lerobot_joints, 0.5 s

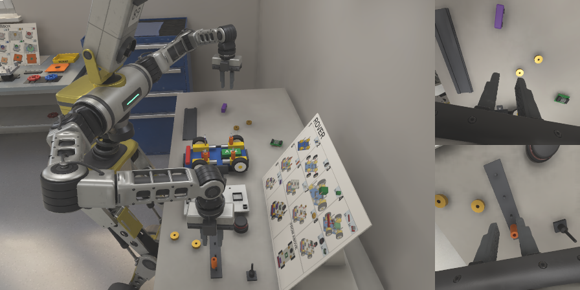R joints 109 54 -117 91 -78 79 -70, 480 -309 68, 0 1 -100, 97 23 0, 28. L joints 114 83 -92 119 104 -108 -51, 330 360 181, 0 0 -100, 100 1 0, 26. Torso joints 370. Base. Camera 665 -789 753, -26 76 -59, 95 30 -3
{"right_j1.pos": 109.2, "right_j2.pos": 53.6, "right_j3.pos": -116.7, "right_j4.pos": 91.0, "right_j5.pos": -78.3, "right_j6.pos": 78.8, "right_j7.pos": -69.8, "right_grip.pos": 25, "left_j1.pos": 114.2, "left_j2.pos": 82.6, "left_j3.pos": -91.8, "left_j4.pos": 118.8, "left_j5.pos": 104.0, "left_j6.pos": -107.5, "left_j7.pos": -50.9, "left_grip.pos": 24, "t1.pos": 370.5, "forward.pos": 0.0, "left.pos": 0.0, "turn_left.pos": 0.0}

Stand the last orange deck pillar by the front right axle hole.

{"right_j1.pos": 107.6, "right_j2.pos": 54.3, "right_j3.pos": -116.6, "right_j4.pos": 85.0, "right_j5.pos": -78.6, "right_j6.pos": 79.0, "right_j7.pos": -76.6, "right_grip.pos": 25, "left_j1.pos": 114.2, "left_j2.pos": 82.6, "left_j3.pos": -91.8, "left_j4.pos": 118.8, "left_j5.pos": 104.0, "left_j6.pos": -107.6, "left_j7.pos": -50.8, "left_grip.pos": 24, "t1.pos": 370.5, "forward.pos": -0.1, "left.pos": 0.0, "turn_left.pos": 0.0}
